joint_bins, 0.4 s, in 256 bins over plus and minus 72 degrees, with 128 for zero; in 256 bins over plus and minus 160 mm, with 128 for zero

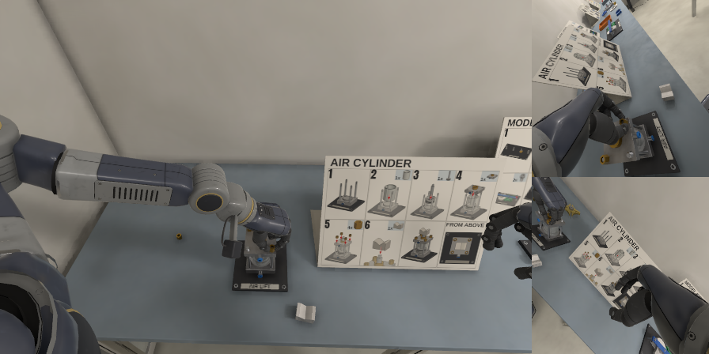R joints 80 69 -55 116 85 -92 -2, 403 -294 290, 0 0 -100, 87 50 0, 34, tips 15 22 125, 23 71 125, 6 71 125, -10 41 66, -21 39 60. L joints 49 94 -113 111 87 -31 -4, 413 87 129, 0 1 -100, -44 90 1, 0, tips 15 -36 123, 16 -58 125, 6 -44 67, -10 -40 59, -21 -40 54. Torso joints 653. Base. Head 15 45. Camera 112 19 666, 68 18 -71, 26 -97 0

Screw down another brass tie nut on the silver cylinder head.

128 128 128 128 128 128 128 91 128 128 128 128 128 128 128 128 128 128 128 128 128 128 128 127 103 151 109 153 85 57 0 127 131 130 127 124 130 128 127 125 128 127 127 128 127 126 128 128 128 128 128 128
